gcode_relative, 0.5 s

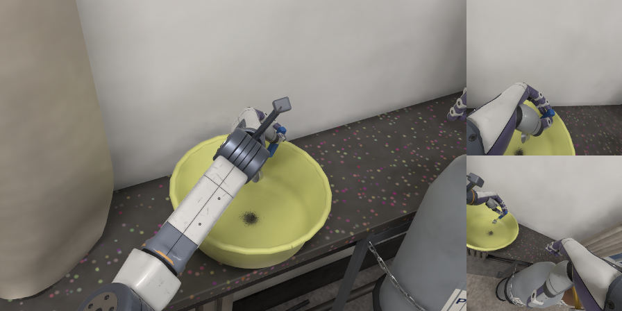R 503 -136 433, 0 0 -100, 100 0 0, 96, tips 15 -12 123, 21 106 124, 4 106 125, -13 107 122, -28 104 102. L 737 103 253, 36 -70 -62, -91 -41 -6, 10, tips 16 -32 124, 24 -57 125, 7 -57 125, -10 -43 56, -21 -40 53. Base. Camera -10 330 919, 71 -14 -69, -13 -99 6

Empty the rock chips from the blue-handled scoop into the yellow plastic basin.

T2 G91 G1 X22.4 Y-1.3 Z-2.8 A28.3 B12.9 C2.6 S0.0
